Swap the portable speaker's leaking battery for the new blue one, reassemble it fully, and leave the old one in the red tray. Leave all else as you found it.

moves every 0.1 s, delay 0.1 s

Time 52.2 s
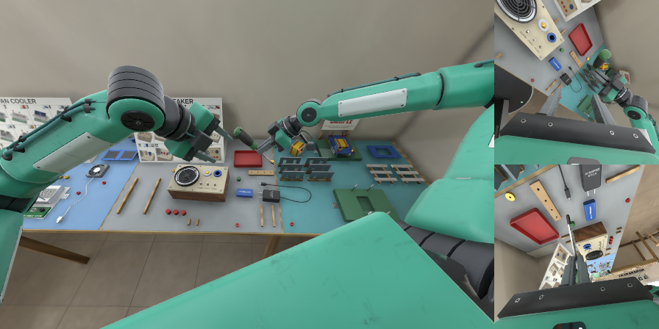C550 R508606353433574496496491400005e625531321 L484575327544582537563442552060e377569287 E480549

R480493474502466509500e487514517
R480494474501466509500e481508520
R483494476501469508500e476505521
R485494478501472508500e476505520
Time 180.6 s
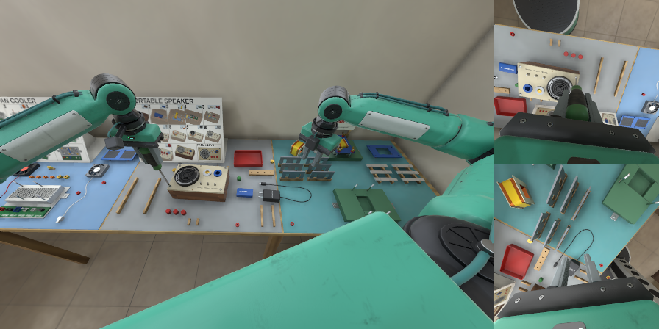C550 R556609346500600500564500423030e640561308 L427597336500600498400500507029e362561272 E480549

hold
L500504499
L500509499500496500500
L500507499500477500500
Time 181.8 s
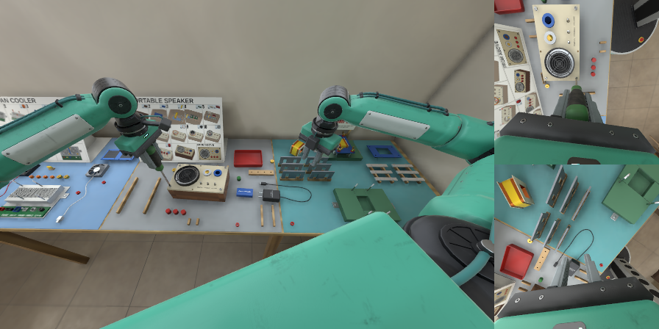C550 R556609346500600500564500423030e640561308 L428599337502600500495500400029e361563272 E480549

L499502500500443499500
L499502500500443499500
L499502500500443499500
L499502500501443499500
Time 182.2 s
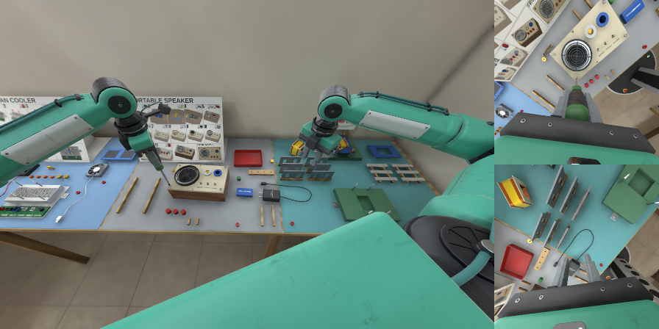C550 R556609346500600500564500423030e640561308 L428599338502600502563500423029e361562272 E480549

L499502499501444500500e500500500
L498502499501443499500
L498502499500443499500
L498502499500443499500
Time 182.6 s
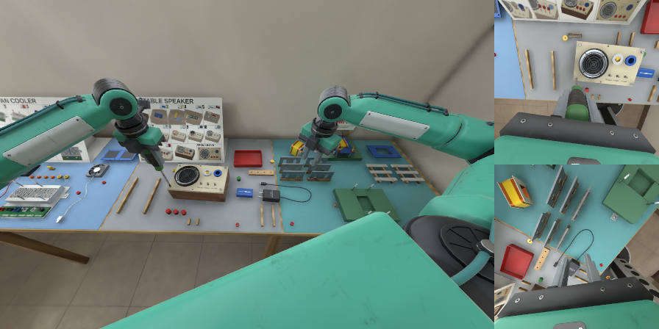C550 R556609346500600500564500423030e640561309 L427599338500600503600501495029e361563272 E480549

L498502499501443500500e501502501
L498502498501443500500
L498502498501443499500e501501501
L498502497501442499500e499492499
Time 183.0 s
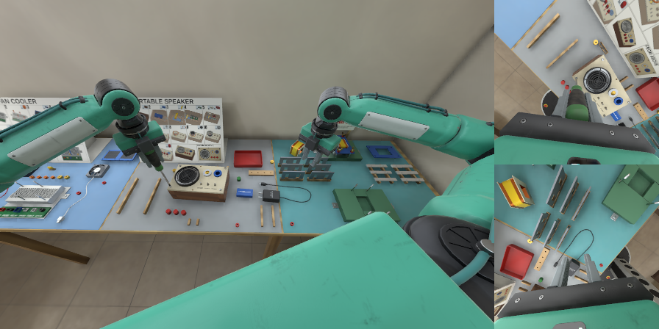C550 R556610346500600500564500423030e640561308 L427600338498600502570500571029e362564273 E480549

Re499501502 L498502497500446499500e498487498
L499502498500466500500
L500502499500488500500
hold
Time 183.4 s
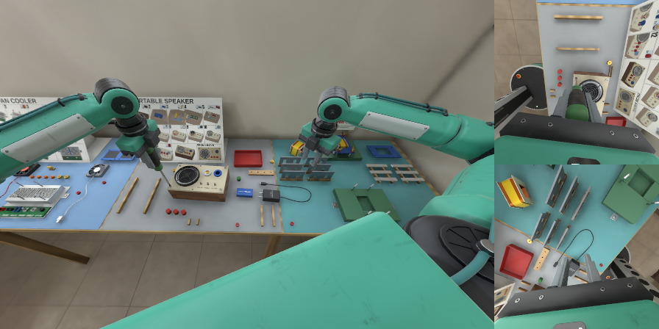C550 R556609346500600500564500423030e640561309 L426599337497600500516500599029e361560272 E480549

hold
L499494498500503500500
L499488499500509500500
L500487501500528500500
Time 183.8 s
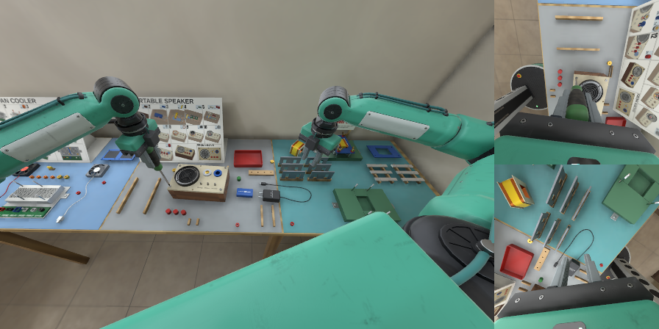C550 R556609346500600500564500423030e640561308 L426598337497600500519501598029e362559272 E480549

L501492503500547500500
L501496506500555500500e502497503
L500498509500556500500
L501499511500557500500
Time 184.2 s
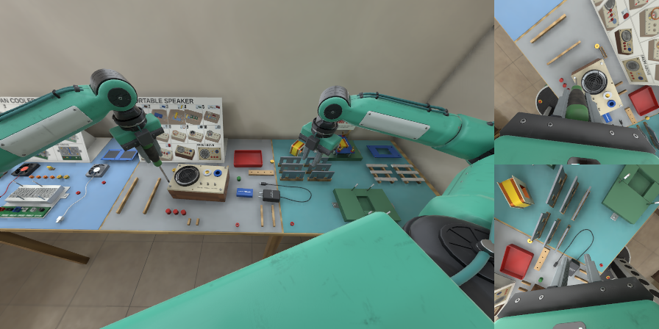C550 R556609346500600500564500423030e640561308 L427595340498600502576500565029e362557273 E480549

L502499513499558500500
L502499514500557500500
L502499515500557500500e507498508
L502500516500557500500
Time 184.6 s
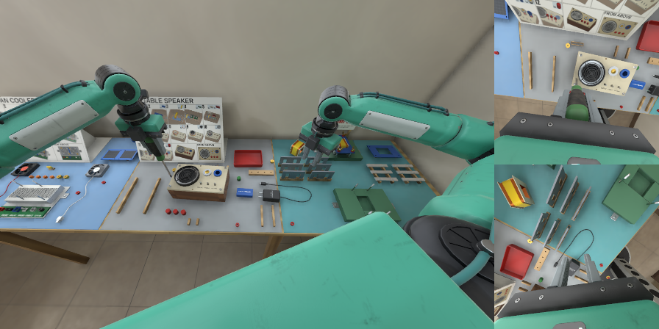C550 R556609346500600500564500423030e640561308 L428595346501600503599500485029e365558276 E480549

L502499516500557500500
L502500516500558500500
L502499516500557500500
L502499515500557500500e512497512
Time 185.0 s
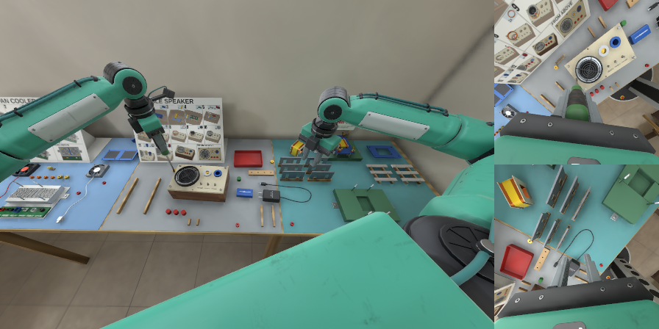C550 R556610345500600500564500423030e640561308 L429596353503600501553499415029e369558280 E480549

L501498514500557500500e511495511
L500498513501558500500e511497510
L500499511501557500500e511499509
L499499509500557500500e510500509
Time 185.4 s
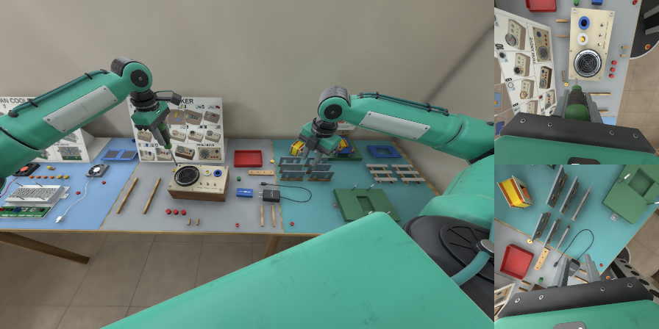C550 R556609345500600500564500423030e640561308 L430595360503600499472500404029e373557285 E480549

L499499507500558500500e509499507
L499500504500558500500e507498506
L498500501500557500500e504500504
L498501499500558500500
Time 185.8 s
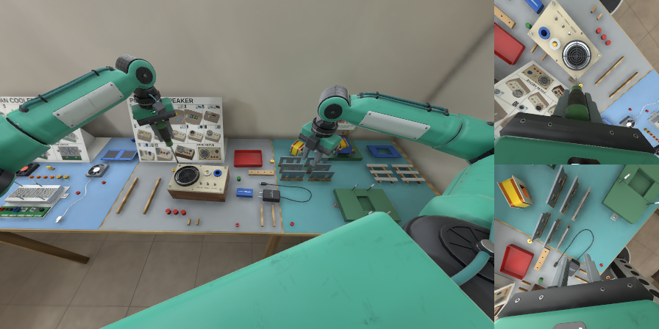C550 R556609345500600500564500423030e640561308 L429596363501600497409500459029e376556287 E480549

L498501499500554500500
L499500499500534500500
hold
L500499498
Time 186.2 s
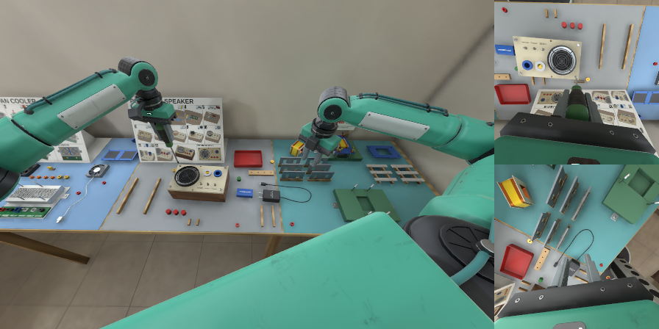C550 R556610345500600500564500423030e640561308 L429597363499600497402500519029e377557288 E480549

L500499498500500500500
hold
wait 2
L500503498e500500501
L500508498e500502500
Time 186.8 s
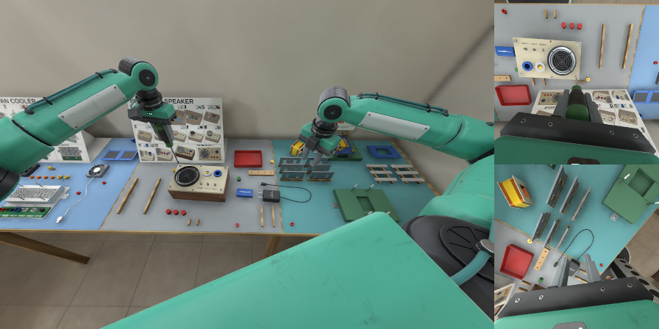C550 R556610345500600500564500423030e640561308 L429597363499600497402500520029e377557288 E480549

L500510498e500504500
L500509498500497499500
L500504498501477499500
L501502498501456500500
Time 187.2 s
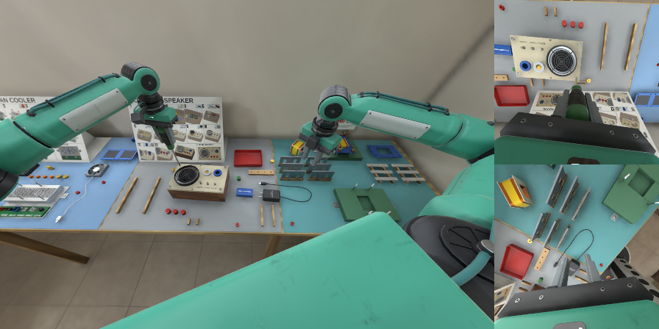C550 R556609345500600500564500423030e640561308 L429600363500600497401500514029e376557287 E480549

L501502499500445500500e501504500
L501502499500443499500
L501502499500444499500
L501502500500443499500e501503501
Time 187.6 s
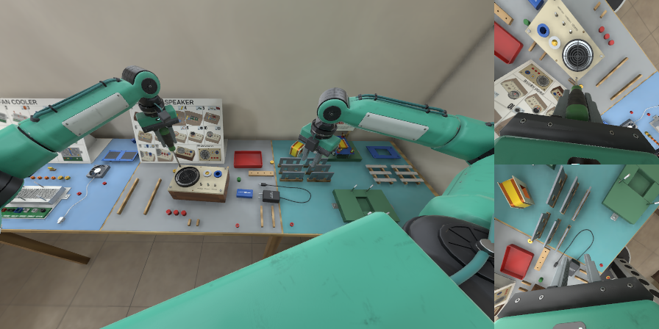C550 R556611346500600500564500423030e640561308 L430602363502600499421500439029e376560287 E480549

L501502500500442499500
L501502500500442499500
L500502500500443499500e501503501
L500502500500444499500
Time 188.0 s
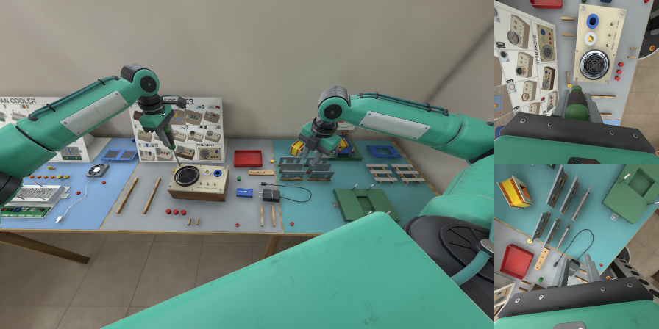C550 R556609346500600500564500423030e640561308 L430600364502600500494500400029e376560287 E480549

L500502500501443499500
L500502500501443499500e501502501
L499502500500444499500
L499502500501443499500
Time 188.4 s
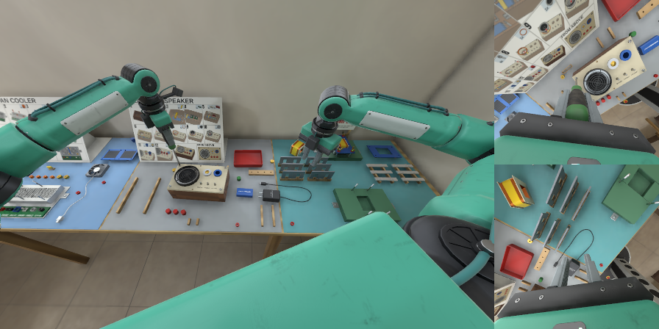C550 R556609346500600500564500423030e640561308 L430600365501600502570501429029e376560287 E480549

L498502499501442499500
L498502499501444499500e502503502
L498502499501443499500
L498502499501443499500
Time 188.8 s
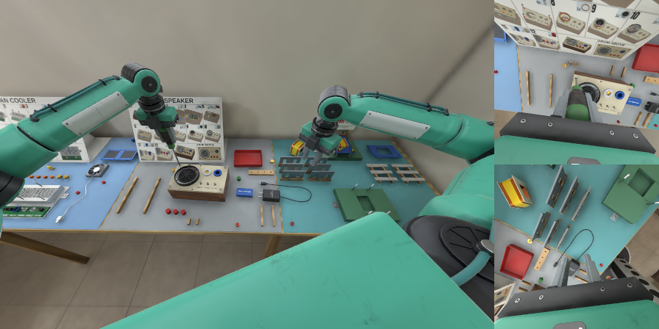C550 R556609346500600500564500423030e640561308 L429600365499600502599501516029e377560288 E480549

L498502499501443499500e501503500
L498502498501443499500
L499502498501442499500
L499502497501443499500e503505503
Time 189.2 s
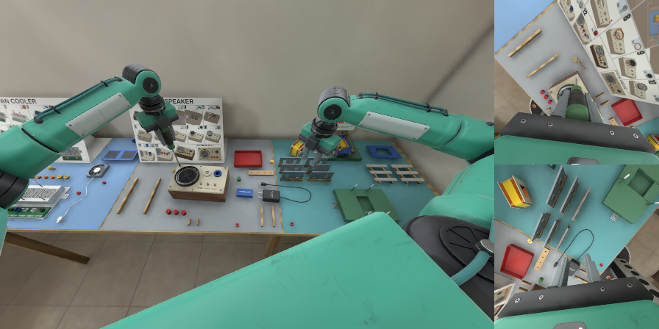C550 R556610346500600500564500423030e640561308 L429601365497600501562501578029e377562288 E480549

L499502497501443499500
L499501497501448499500
L500495498501468499500
L500490499500493500500
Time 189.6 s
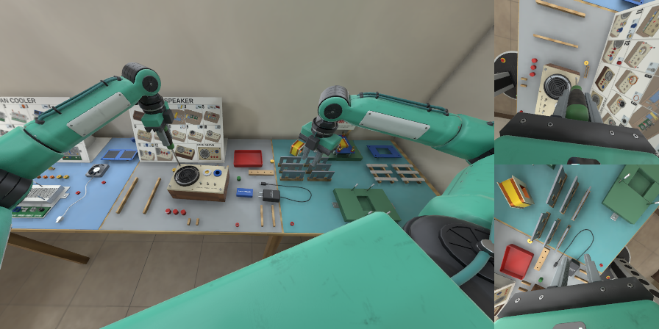C550 R556609346500600500564500423030e640561308 L429600364497600499489500599029e377563288 E480549

L500490500500523500500e501492501
L500495500500545500500e499493499
L499498499500555500500e500496501
L500499500499557500500
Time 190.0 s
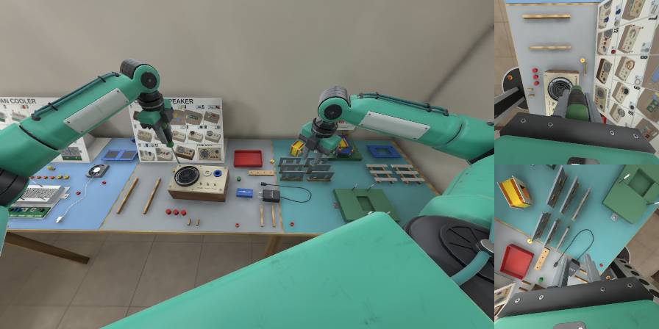C550 R556609345500600500564500423030e640561308 L429598364497600501530500595029e377561288 E480549

L501499500499558500500
L501498500499558500500e501497501
L501499499499557500500
L501499499500558500500
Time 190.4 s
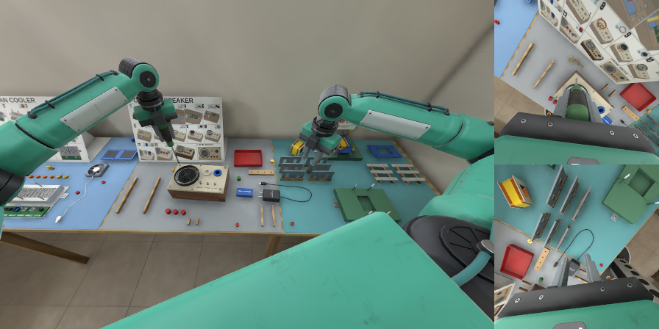C550 R556609345500600500564500423030e640561308 L429597365499600502592501539029e377559288 E480549

L501499498500557500500e499498499
L501499498499558500500
L501499497499557500500
L501499497500558500500e500500500
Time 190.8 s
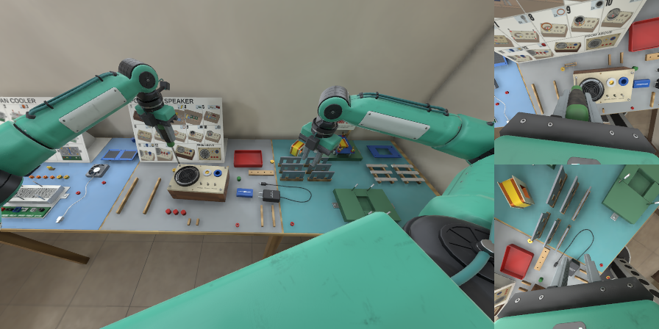C550 R556609345500600500564500423030e640561308 L430597365501600502590500456029e377559287 E480549

L500499497500558500500
L500499497500557500500
L500499497499557500500e502497502
L500498497499558500500
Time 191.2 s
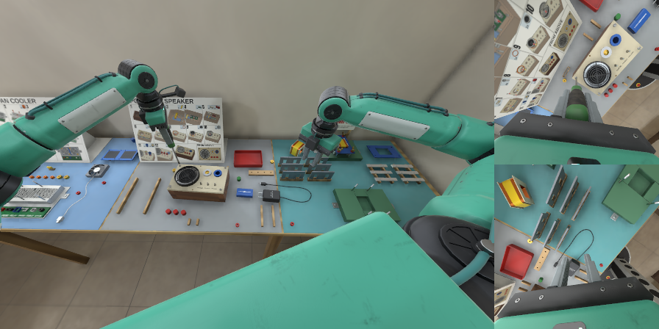C550 R556609345500600500564500423030e640561308 L431598364503600501524500403029e376559287 E480549

L499498497500557500500
L499499497500558500500
L498500497500557500500e502497502
L498500497499557500500
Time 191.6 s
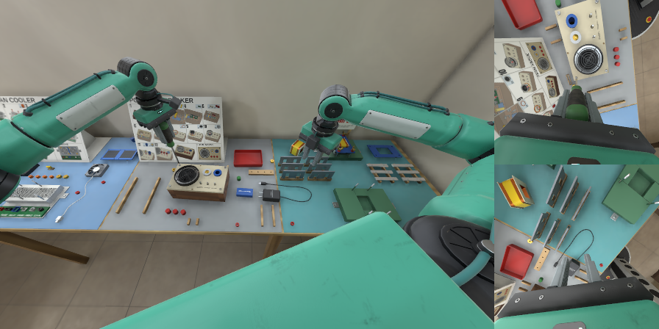C550 R556609345500600500564500423030e640561308 L430597363502600499442500419029e376558287 E480549

L497500498499557500500
L498501498500554500500
L499500498500534499500
L499499498500513500500
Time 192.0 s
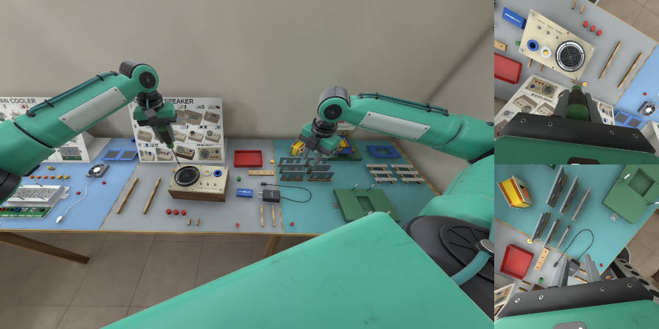C550 R556609345500600500564500423030e640561308 L430598363501600497401500486029e377558287 E480549

hold
hold
L500500499
L499502499
L499506499
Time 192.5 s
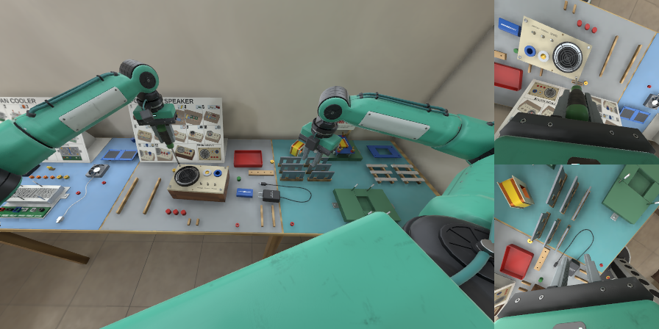C550 R556609345500600500564500423030e640561308 L430598363500600497401500489029e377558288 E480549

L499507498500496499500
L500504498500476499500e500502500
L501502499500455500500e501499501
L501502499500444500500
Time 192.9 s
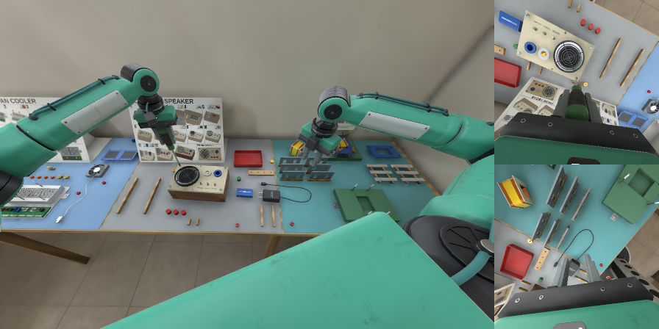C550 R556609345500600500564500423030e640561308 L430600363501600498406501465029e376559287 E480549

L501502500500442500500
L501502500500441499500
L501502500501442499500e500502500
L500502500501442500500
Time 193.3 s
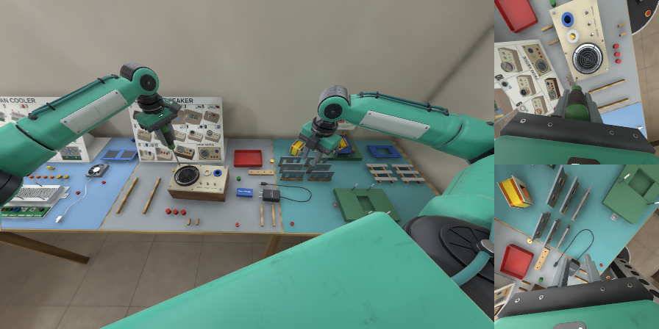C550 R556609346500600500564500423030e640561308 L430600364502600499465500406029e376560287 E480549

L500502501501442499500
L499502501501441499500
L499502501501441499500e501503501
L499502500501442499500
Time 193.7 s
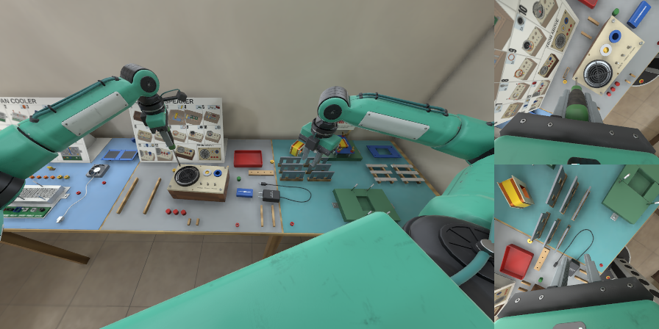C550 R556609346500600500564500423030e640561308 L430600364502600501539500408029e376561287 E480549

L499502500501442499500
L498502500501442499500e502502502
L498502500501441499500
L498502499501441500500
